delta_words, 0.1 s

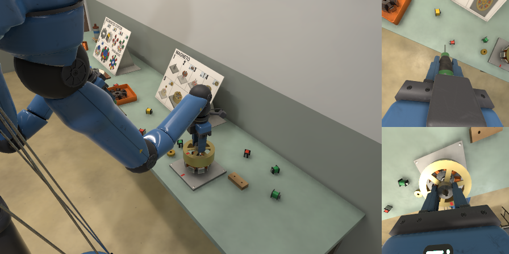R 36 707 850, 0 100 0, 46 0 -89, 35. L -336 595 1025, 34 85 40, 76 0 -65, 30. Base. Camera 836, 0 59 81, 100 -1 0

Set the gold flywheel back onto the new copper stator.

R left 2 down 1 near 1 tipaway 0 close 34 L left 1 up 1 near 1 tipaway 0 close 29 B500500500
